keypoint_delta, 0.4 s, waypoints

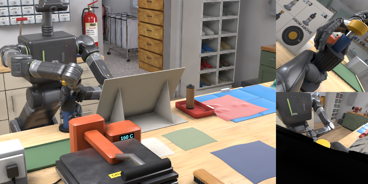R -321 555 1611, -45 86 22, 44 0 90, 73, tips 15 3 124, 21 91 125, 4 91 126, -13 91 122, -27 87 110. L -332 634 1594, -31 28 -91, -94 1 33, 30, tips 15 -26 123, 22 -69 124, 4 -72 124, -12 -78 120, -27 -88 110. Base. Camera 1539, 0 31 95, 100 0 0

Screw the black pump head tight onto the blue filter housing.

R491500487516500565525501495t501522499i500488500m500492500r500491500l500498499 L500503501513500496485501506t500474492i498514496m501508497r500507499l500499500 B500500500
